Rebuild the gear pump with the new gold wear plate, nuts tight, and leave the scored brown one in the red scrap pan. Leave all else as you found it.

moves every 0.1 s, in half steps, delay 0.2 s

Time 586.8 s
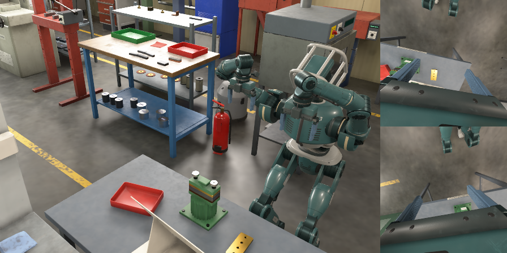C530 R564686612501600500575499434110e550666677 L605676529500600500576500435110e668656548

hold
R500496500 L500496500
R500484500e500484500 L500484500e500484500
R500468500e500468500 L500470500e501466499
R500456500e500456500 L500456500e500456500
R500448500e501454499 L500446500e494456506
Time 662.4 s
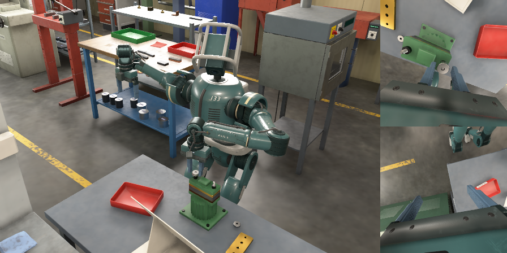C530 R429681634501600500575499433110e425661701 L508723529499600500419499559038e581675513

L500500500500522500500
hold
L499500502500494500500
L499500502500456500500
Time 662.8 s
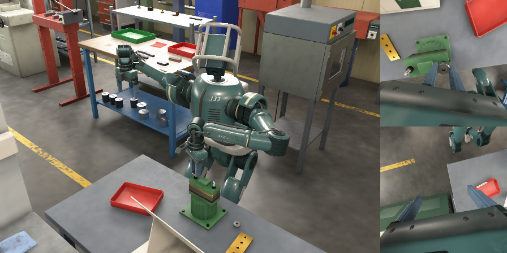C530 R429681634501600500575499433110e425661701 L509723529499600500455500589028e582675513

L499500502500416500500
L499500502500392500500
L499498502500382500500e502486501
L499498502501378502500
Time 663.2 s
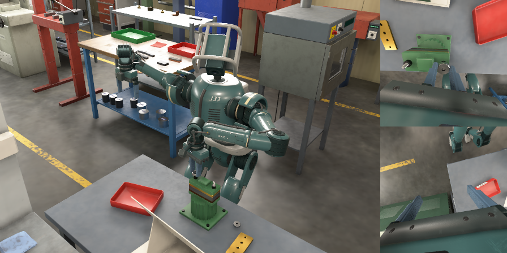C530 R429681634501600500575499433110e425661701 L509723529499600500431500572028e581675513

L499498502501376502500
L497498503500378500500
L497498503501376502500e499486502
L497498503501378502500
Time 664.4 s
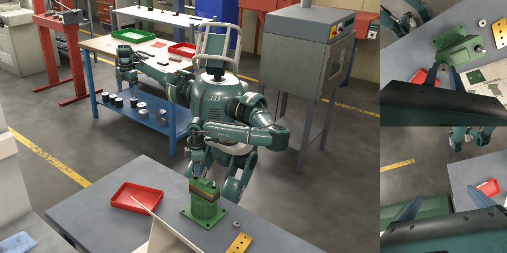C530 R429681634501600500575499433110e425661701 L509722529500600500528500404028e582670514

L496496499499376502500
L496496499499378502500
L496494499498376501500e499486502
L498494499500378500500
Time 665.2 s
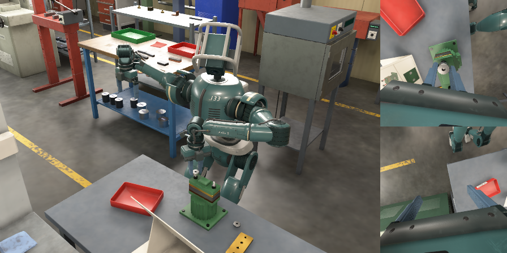C530 R429681634501600500575499433110e425661701 L509722529499600500588501548028e582666515

hold
hold
hold
L500490500
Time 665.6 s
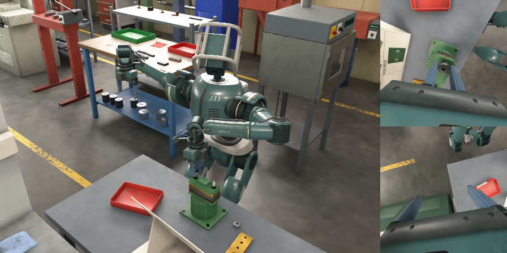C530 R429681634501600500575499433110e425661701 L508722529499600499555501584028e582664515

L500482500
L500482500
L500486500
L500490500
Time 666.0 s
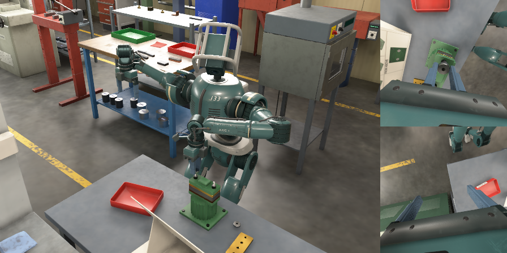C530 R429681634501600500575499433110e425661701 L508719529499600499555501583028e583663515

hold
L500498500
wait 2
L499488504502506499500
L498478509502518499500
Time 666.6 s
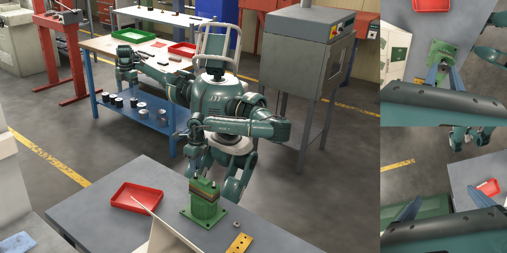C530 R429681634501600500575499433110e425661701 L508718529499600499555501583028e583662516

L496480516500544500500
L495488520500572500500e490496501
L495496526500594500500e487498499
L495498533500608500500e485504498
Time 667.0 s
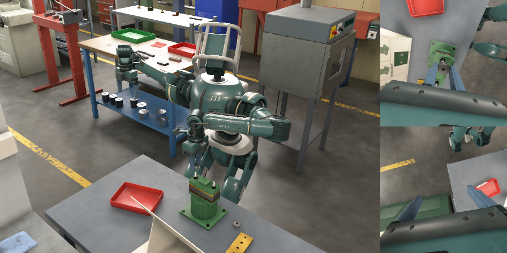C530 R429681634501600500575499433110e425661701 L508714531499600500568501573028e582662516

L493500535500614500500e480508497
L493500535500616500500e480508497
L493500535500614500500e479508498
L493500535500614500500e479508498
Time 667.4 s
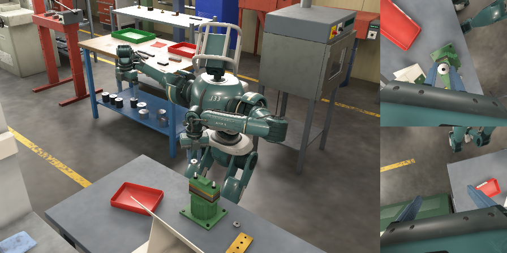C530 R429681634501600500575499433110e425661701 L507714538499600500600501506028e579662515

L493500535500616500500e477508498
L493500533500614500500e477508498
L493502533500614500500e475510499
L493502533500614500500e475510499
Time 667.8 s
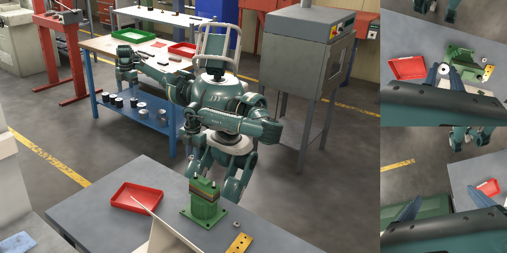C530 R429681634501600500575499433110e425661701 L505714545499600500570501429028e574664515

L494504531500614500500e475512499
L496506528500612500500e477516498
L496510522500600500500e481514499
L497514518500582500500
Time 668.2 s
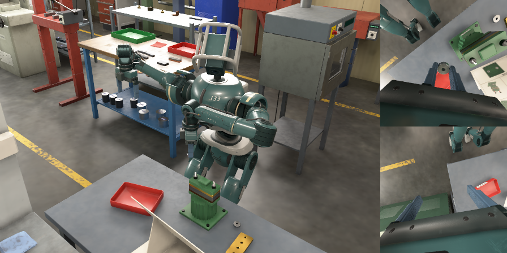C530 R429681634501600500575499433110e425661701 L504714552499600500492500400028e568666515

L497532518500550500500
L497554518501522502500
L497584511
L499608502
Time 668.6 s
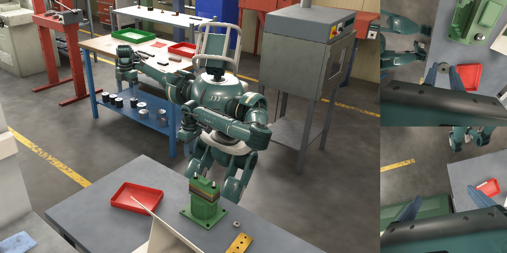C530 R429681634501600500575499433110e425661701 L503718557499600500438500422028e564670514

L500620500
L500620500e493556498
L500616500
L500608500
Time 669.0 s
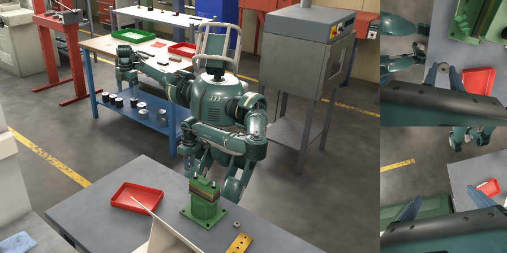C530 R429681634501600500575499433110e425661701 L502740558499600501436500423028e563682513

L500582500
L501560502
L500538500
L500524500
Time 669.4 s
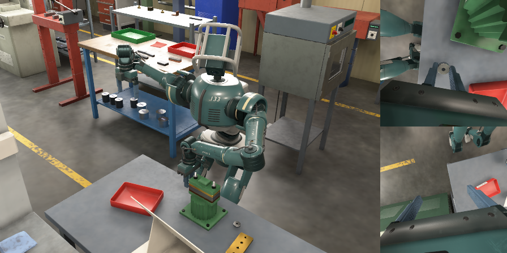C530 R429681634501600500575499433110e425661701 L502762558499600501436500423028e562693514

L500512500
L500504500
hold
hold
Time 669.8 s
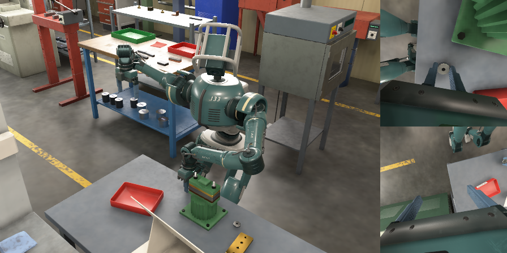C530 R429681634501600500575499433110e425661701 L502768558499600500436500423028e561696514

L500504500500500500515
L500504500500500500514
hold
hold
L500490500
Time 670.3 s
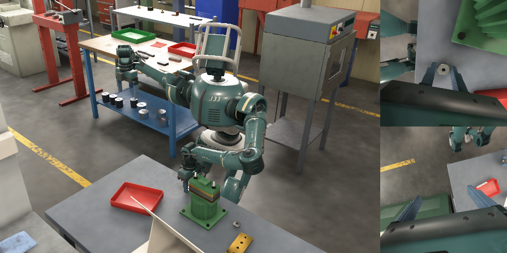C530 R429681634501600500575499433110e425661701 L502769558499600500436500423040e561696514

L500474500
L500448500
L501422498e507450494
L504400493e511440495
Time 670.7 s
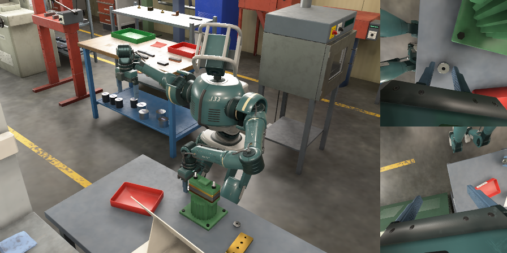C530 R429681634501600500575499433110e425661701 L502766558499600501436500423042e561695514

L508388483
L509386474499500498530
L512386470
L516392460
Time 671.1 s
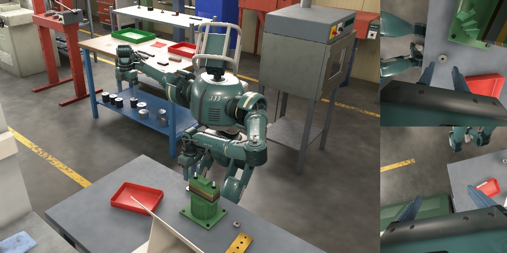C530 R429681634501600500575499433110e425661701 L503746556498600500436499423042e565684513

L520406446
L527430428
L537456411e573488502
L539478404
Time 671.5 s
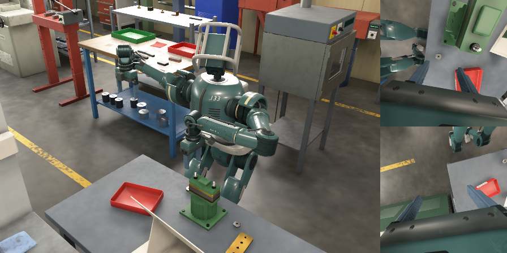C530 R429681634501600500575499433110e425661701 L507723548499600500436499423072e573674513

L534492409500500500500
L527506428
L518522453
L509530474
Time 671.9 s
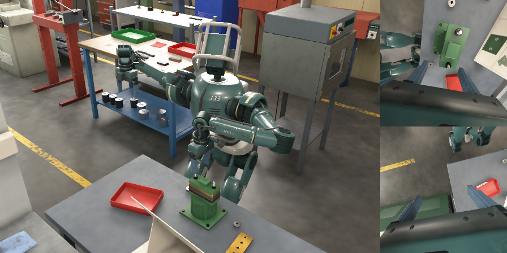C530 R429681634501600500575499433110e425661701 L515717528499600501436500423072e588674514

L504528491
L501522498
L500514500
L500506500500500500500
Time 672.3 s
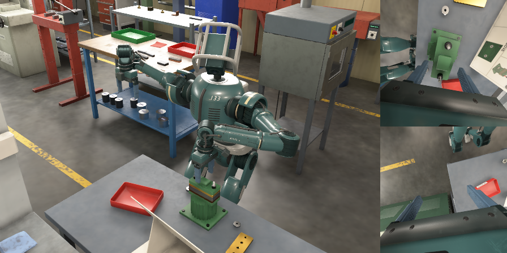C530 R429681634501600500575499433110e425661701 L517722522499600500436500424072e592677514

hold
hold
L502516499
L504532499498500499500
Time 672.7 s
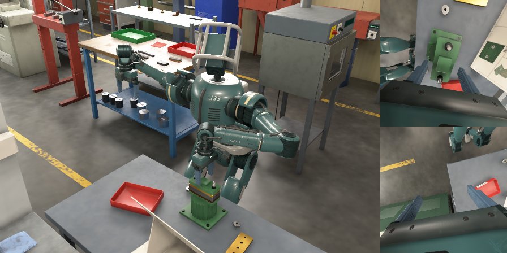C530 R429681634501600500575499433110e425661701 L517724522499600500435500424072e592677514

L502550499
L500560500
L500552500e500514500
L500538500e500506500
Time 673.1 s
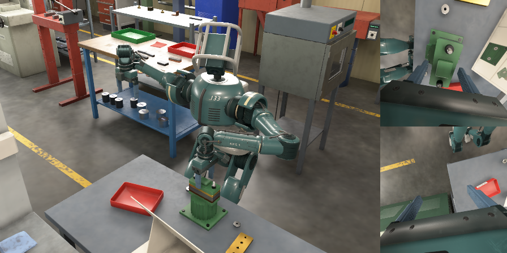C530 R429681634501600500575499433110e425660701 L518730522500600499436499424072e592680514

L499518498
L500506500
hold
L500500500500500500460
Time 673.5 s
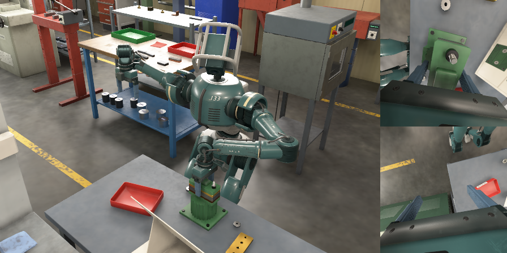C530 R429681634501600500575499433110e425661701 L518739522500600499435499424072e592682514

L500500500500500500460
L500500500500500500460
L500500500500500500460
L500500500500500500490
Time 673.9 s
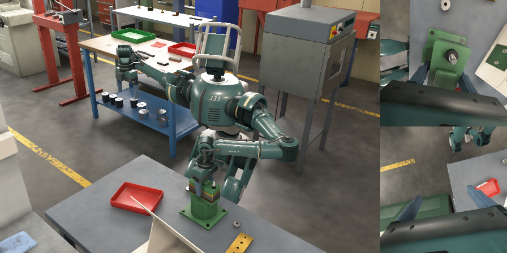C530 R429681634501600500575499433110e425661701 L518739521500600499435499424060e592682514

L500500500500500500490
L500500500500500500490
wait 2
L500486500
L500470500
L500446500
L500424500
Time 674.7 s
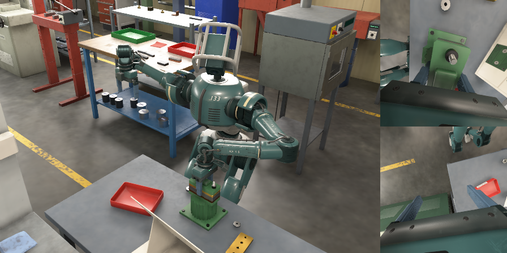C530 R429681634501600500575499433110e425661701 L518739521500600500435500424056e592682514

L500420500
L500416500
L500428500
L501444502
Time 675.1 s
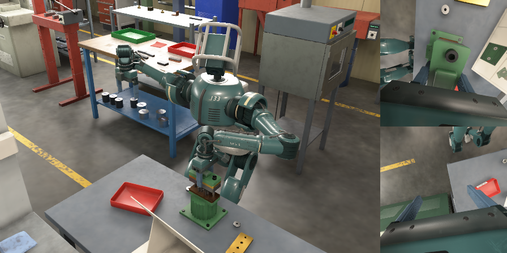C530 R429681634501600500575499433110e425661701 L518726521500600500435500424056e592679514

L501470502
L498484501
hold
hold
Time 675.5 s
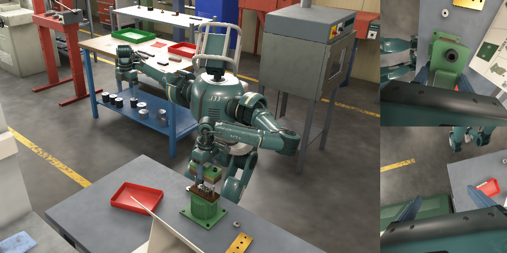C530 R429681634501600500575499433110e425661701 L518718521500600499436499424056e592675514

hold
L501488502
hold
L501486504
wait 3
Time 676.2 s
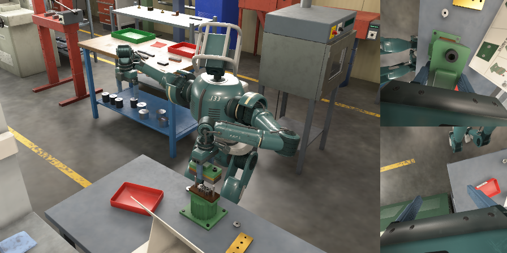C530 R429681634501600500575499433110e425661701 L518718522500600499435499424056e591675514

L491490511
L477488523e476490496
L463488538e457486496
L451486547e443486495
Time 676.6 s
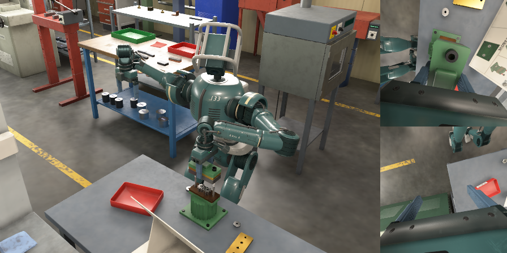C530 R429681634501600500575499433110e425661701 L517718523500600500436499424056e591675514

L444488553e432488496
L443486556e432482501
L441488556e429480506
L441488556e426486509
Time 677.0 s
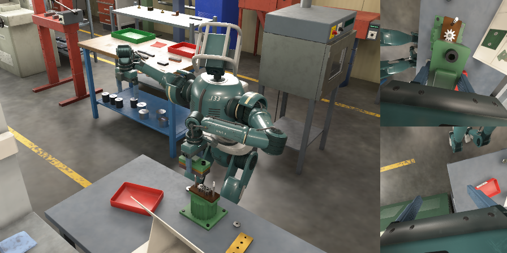C530 R429681634501600500575499433110e425660701 L506717533500600499436499424056e579673513

L441492556e428492510
L443500556e427494514
L444512553e430498518
L446520553e435504519
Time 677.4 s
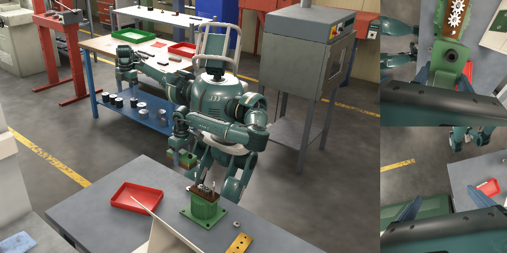C530 R429681634501600500575499433110e425660701 L493717544500600500435500424056e563671514

L450526550e439510519
L451532547e438510524
L453536547e443514525
L453536547e445518526
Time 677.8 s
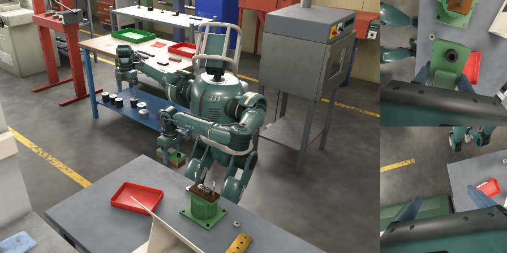C530 R429681634501600500575499433110e425661701 L481724555500600500436500424056e548672518

L453534547e442518531
L451534547e441520535
L452534545e448518536
L453536547e447522540
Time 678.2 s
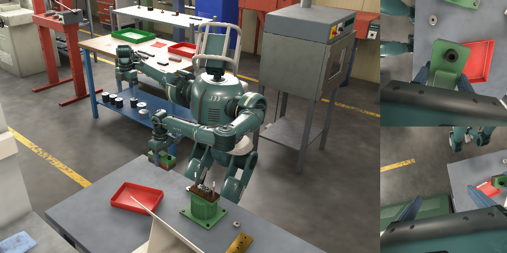C530 R429681634501600500575499433110e425661701 L470734565500600500435500424056e535677524

L453534547e451520541
L453536547e450524545
L458542541e458526543
L466550533e465528539
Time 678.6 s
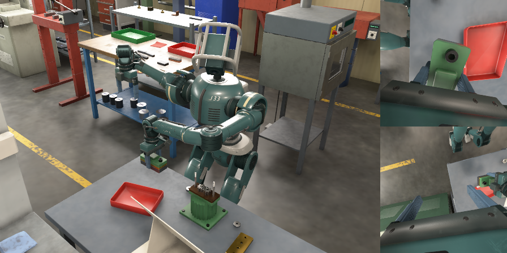C530 R429681634501600500575499433110e425660701 L460744575500600500436500423056e523682533

L477558521e477534529
L489560512e485536521
L497554505e496528509
L500542500e496522507
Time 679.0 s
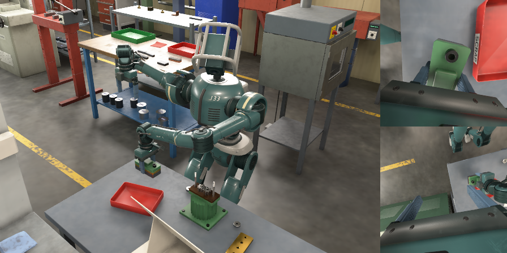C530 R429681634501600500575499433110e425660701 L453758581500600500436500424056e516690541

L502522499e499510502
L502512501e499506502
L502500501e500504500
Le501498498
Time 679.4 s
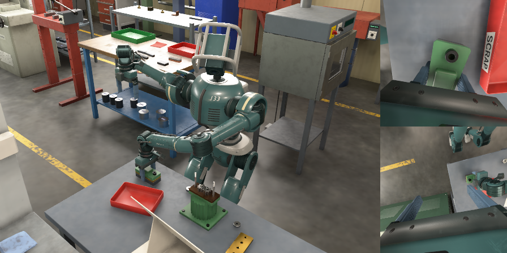C530 R429681634501600500575499433110e425661701 L453768581500600500435500424056e515696543

hold
hold
L500502500500500500516
hold
hold
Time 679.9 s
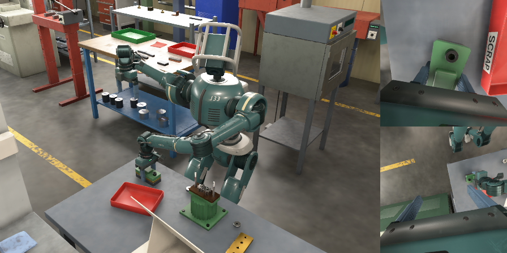C530 R429681634501600500575499433110e425661701 L453769581500600500435500424056e515696543

hold
L502500499
L502482499
L502462499
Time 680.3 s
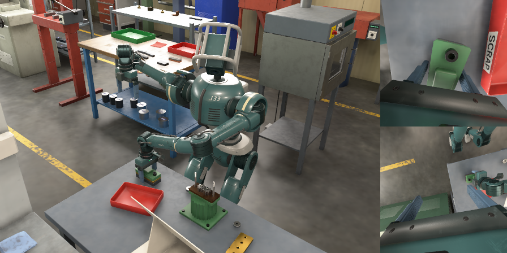C530 R429681634501600500575499433110e425661701 L453769581500600500435500424072e515697543

L503434497e503460489
L509416493e508446483
L523416479
L541428461500500500476
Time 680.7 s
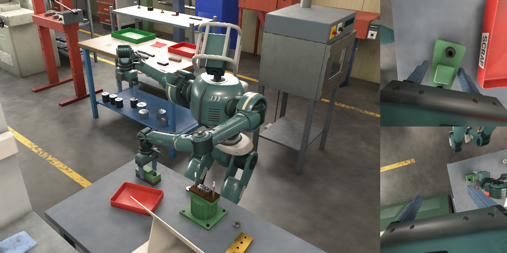C530 R429681634501600500575499433110e425661701 L453761581500600500435500424072e515692542

L558434442
L574436431
L581438425
L581438425e592464443
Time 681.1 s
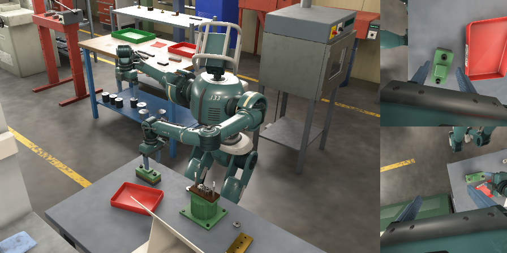C530 R429681634501600500575499433110e425660701 L461744573499600500435499424058e524682532

L580436423e595462452
L581438425e597468460
L583440425e599474468
L584446422
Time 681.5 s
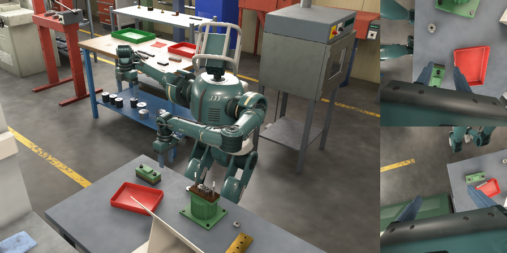C530 R429681634501600500575499433110e425661701 L479731557499600500435499424048e544675520

L587458417
L586470415
L585484420
L577496428e592508501
